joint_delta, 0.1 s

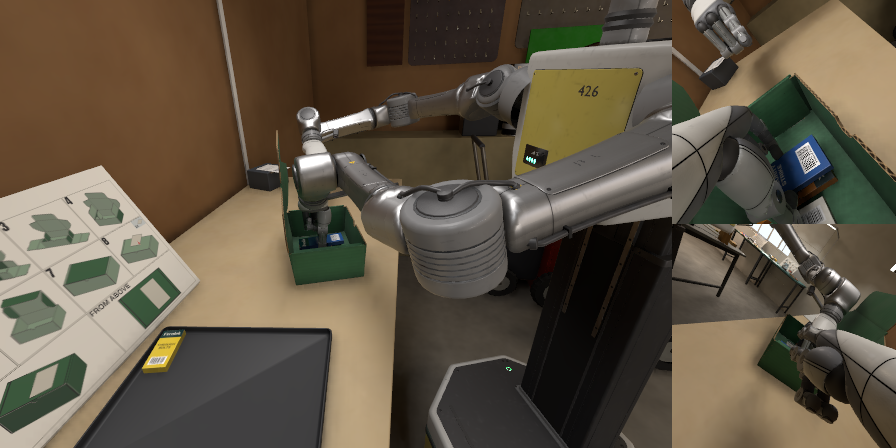R joints 30 77 -37 78 -45 81 84, 525 -416 942, -1 24 -97, 0 97 24, 0, tips 30 105 101, 29 155 105, 5 37 83, -10 34 77. L joints 72 17 -72 92 76 -55 -5, 566 -189 875, 0 2 -100, 0 100 2, 26, tips 15 -21 122, 17 -79 123, 7 -48 70, -11 -45 62. Torso joints 702. Camera 636 527 1263, -14 -89 -43, -98 17 -4

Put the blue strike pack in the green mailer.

R500500500500500500500501t500500500i500500500m500500501r500500500 L500500501498502500497484t500496499i500505499m500500500r500500501
